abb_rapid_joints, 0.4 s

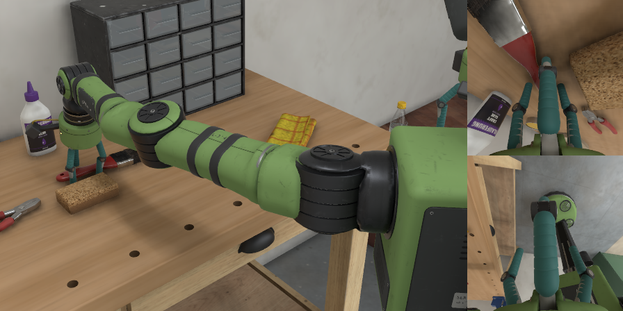R joints 111 28 -87 105 -69 97 -102, 412 -69 174, 0 0 -100, 0 -100 0, 102. L joints 80 63 -67 24 74 -79 -88, 461 700 16, 15 15 -98, -73 -65 -21, 56. Torso joints 678. Camera -580 271 686, 86 9 -51, 9 -100 -1
T_ROB_R: MoveAbsJ [110.6,28.3,-86.9,104.8,-69.0,97.5,-101.6], vmax, fine, tool0;
T_ROB_R: g_MoveTo 102.0;
T_ROB_L: MoveAbsJ [79.8,62.6,-66.8,23.9,74.3,-79.5,-87.9], vmax, fine, tool0;
T_ROB_L: g_MoveTo 56.1;
Set_torso [678.0];

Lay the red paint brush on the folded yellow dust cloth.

T_ROB_R: MoveAbsJ [110.7,27.6,-87.0,104.1,-69.0,97.6,-101.6], vmax, fine, tool0;
T_ROB_L: MoveAbsJ [79.6,61.5,-66.8,21.5,74.2,-78.3,-89.1], vmax, fine, tool0;
T_ROB_L: g_MoveTo 45.1;
